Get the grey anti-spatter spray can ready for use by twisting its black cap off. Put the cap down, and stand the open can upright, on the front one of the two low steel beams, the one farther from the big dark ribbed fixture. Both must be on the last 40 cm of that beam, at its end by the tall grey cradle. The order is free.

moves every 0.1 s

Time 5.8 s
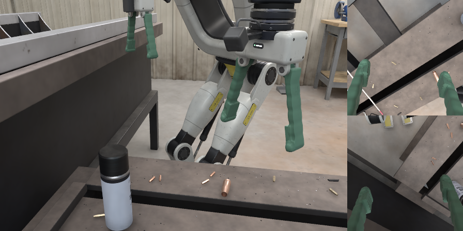C523 R474543472500600500559500419124e416451510 L537556361500600500441500581124e595434372

hold
R500497500 L500497500
R499490500e502489502 L499489499e502491501
R499480499499500501500e503479503 L499480499499500501500e502482502
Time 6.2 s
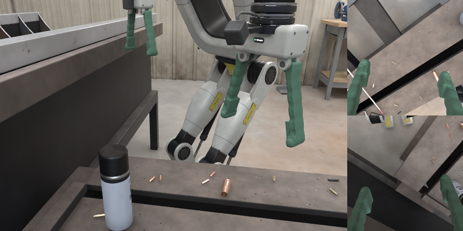C523 R474539472499600500559500419124e416449510 L536552360500600500441500581124e595433373

R499474499e504474504 L498473499e502475503
R500474500e504477505 L500474500e501476503
R500476500e504478505 L500476500e500476503
R500481500500500500500e504480505 L500481500e498477502
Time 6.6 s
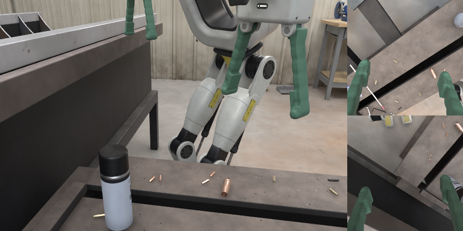C523 R474528472499600499559500419124e418438512 L536541360499600499441500581124e596422374

R500482500e504480506 L500482500e497477502
R500481500e505480506 L500481500e497476503
R500485501e505484507 L501485501e495478502
R501494501501500499500e504491506 L502495502501500499500e492484500
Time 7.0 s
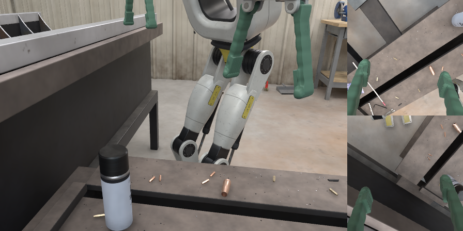C523 R474521472499600499559500419124e420430515 L536534360499600499441500581124e594413375

R501501501 L501502501
hold
hold
hold
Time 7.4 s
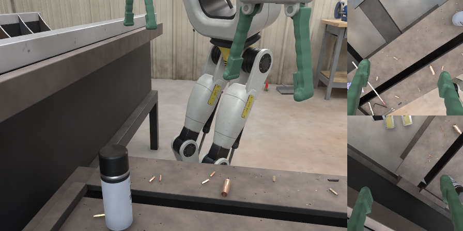C523 R474522472500600500559500419124e420429515 L536535360500600500441500581124e592411375

hold
hold
hold
R500500499
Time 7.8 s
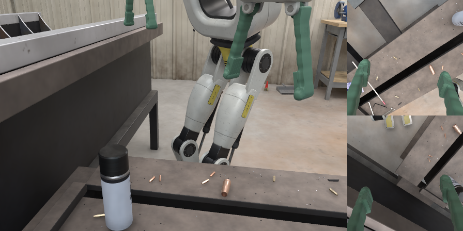C523 R474522472500600500559500419124e420429515 L537535361500600500441500581124e593411375

hold
hold
R501502500500502499480 L499501501499501502500
R507512498500509495500e497503502 L494513506496505511500e526513502
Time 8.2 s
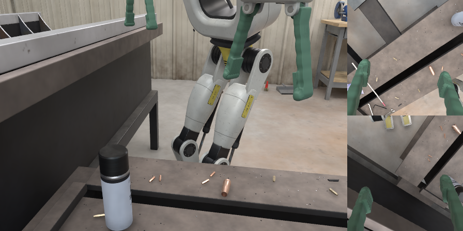C523 R475523472501600500556499417124e420430515 L536536361497600499443499582124e594411375

R513523495500517491500e495504504 L489526512493508520500e545524505
R517526493500520490500e495504504 L486530515492509523500e552539507
R517524493499520490500e495507505 L484528515492508522500e555552511
R514522494499520490500e492516507 L482528516493507520500
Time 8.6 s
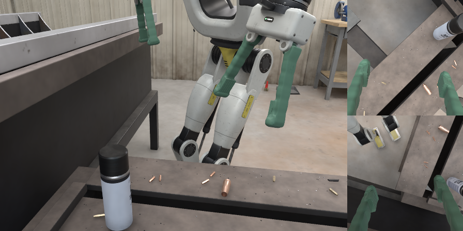C523 R482534469515599498530494405104e419432516 L530549367466594490455493589124e613426378

R512520494499520491500 L480526516494507517500
R510519495500519492500 L480526515495506515500
R511516494500519493500e493531508 L479526514495505514500e528562521
R512517493500521493500e494534509 L477528514496505514500e521564523
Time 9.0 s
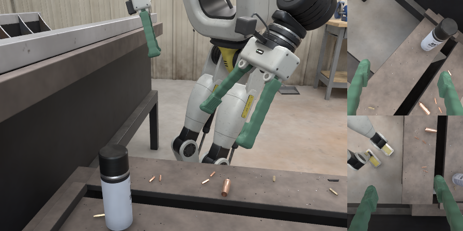C523 R487542467525597492499492400104e416443519 L521560373446583488465491593124e627451385

R513518493500523493500 L474529515496505514500e513563525
R513518492500524494500 L472533516495505513500e507566529
R513519491501526494500 L468536516495506513500
R514520490501528495500 L465539517495507513500
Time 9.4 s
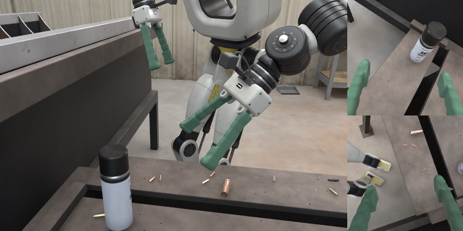C523 R492550463529594484462496408104e416456522 L508574380430571488475491596124e630480397

R514522489501529496500 L463542518495507514500
R515523489501529497500 L462544517494508515500
R515524490500529498500 L461544516494508516500
R514523491500526499500 L464541514494508515500
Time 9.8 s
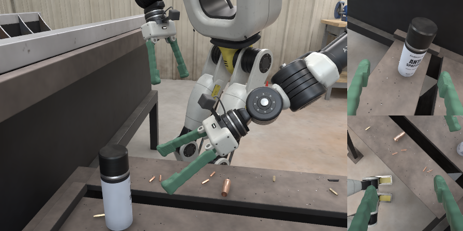C523 R499560459523594473426499432104e421469520 L492593387415553493489495599124e620506410

R513523492500523499500 L469538513494509514500
R509518494500517500500 L477528510495507511500
R505509497500508500500 L489514506497503506500
R501501499
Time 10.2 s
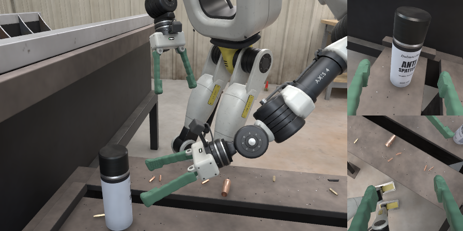C523 R502566456518594470414500448104e427477518 L483602390409540497497501600124e606518417

L501501500
hold
hold
hold
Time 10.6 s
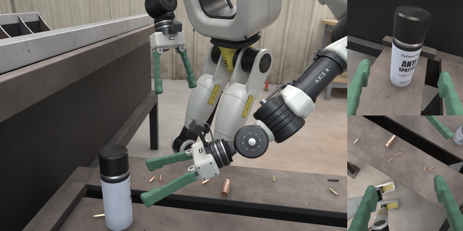C523 R502566457518593470414500448104e427477518 L484603390409541497497501600124e606518417

L485506498500500500480
L470512496
L465513496
L470513497
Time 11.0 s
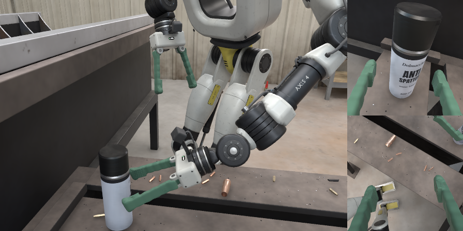C523 R502566457519593470415500448104e427477518 L472607389409540497497500600104e595522417

L474511498
L478509499
L483507500
L488505500
